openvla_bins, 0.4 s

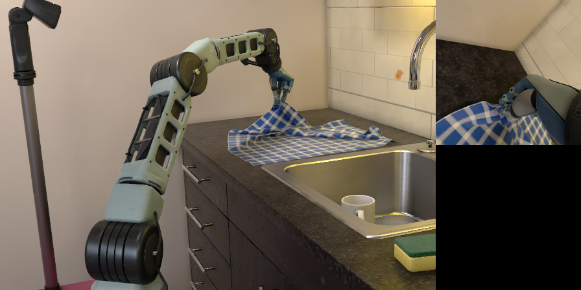R 197 -145 1954, 3 98 17, 67 -15 73, 0, tips 11 32 105, 20 40 105, 5 43 106, -9 36 47, -18 35 43. Camera 1328, -6 -97 -23

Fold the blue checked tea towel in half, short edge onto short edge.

119 99 59 114 88 123 0 128 128 128 128 128 128 128 128 128 128 128 128 128 128 128
